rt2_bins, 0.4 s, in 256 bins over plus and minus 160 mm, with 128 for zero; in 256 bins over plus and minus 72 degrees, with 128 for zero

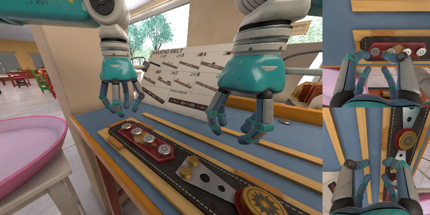R 366 -82 943, 0 0 -100, -27 96 0, 40, tips 0 -27 123, 27 0 123, 0 27 123, -27 0 123. L 414 171 943, 0 0 -100, 27 -96 0, 40, tips 0 27 123, 26 0 123, 0 -27 123, -26 0 123. Base. Camera 168 18 1059, 91 18 -38, 19 -98 0

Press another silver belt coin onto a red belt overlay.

0 128 128 128 128 128 128 173 128 128 128 128 128 128 128 128 128 128 128 128 128 128 128 128 128 128 175 128 128 128 128 128 128 128 128 128 128 128 128 124 131 122
